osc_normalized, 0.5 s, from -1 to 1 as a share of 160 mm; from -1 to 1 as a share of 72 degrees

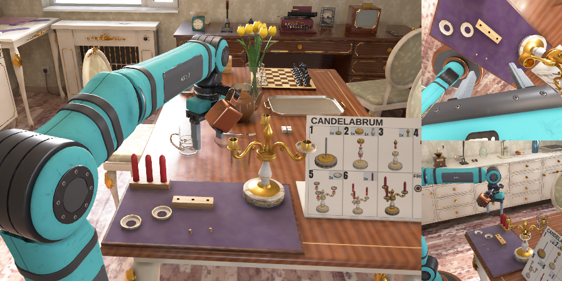R 404 -315 268, 0 -1 -100, 42 -91 1, 74. Camera -440 -2 730, 83 -31 -46, -35 -94 0

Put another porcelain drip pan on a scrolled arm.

[0.162, 0.723, -0.384, 0.002, 0.002, 0.036, -0.35]
